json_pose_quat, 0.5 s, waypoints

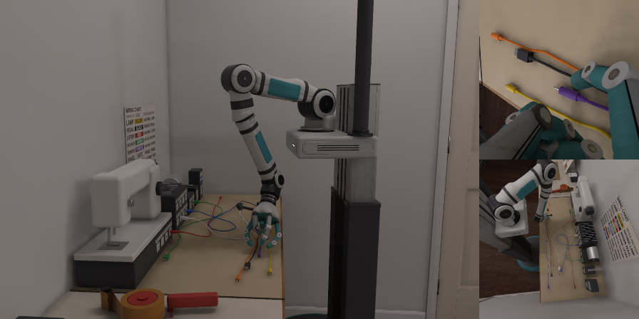R 298 246 46, 24 62 -74, -76 -35 -54, 40, tips 0 26 111, 31 -10 145, -17 -17 79, -20 28 145, -27 -8 147. Base. Camera 384 1657 561, -1 -99 -15, -100 1 0
{"arm": {"position": [0.298, 0.246, 0.046], "rotation": [0.355, -0.820, 0.446, 0.047], "gripper": 0.040, "thumb": [0.000, 0.026, 0.111], "index": [0.031, -0.010, 0.145], "middle": [-0.017, -0.017, 0.079], "ring": [-0.020, 0.028, 0.145], "little": [-0.027, -0.008, 0.147]}, "base": [0.000, 0.000, 0.000]}

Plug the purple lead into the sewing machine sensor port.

{"arm": {"position": [0.297, 0.244, 0.015], "gripper": 0.030, "thumb": [0.000, 0.028, 0.107], "index": [0.014, -0.005, 0.137], "middle": [-0.014, -0.018, 0.089], "ring": [-0.010, 0.013, 0.137]}}
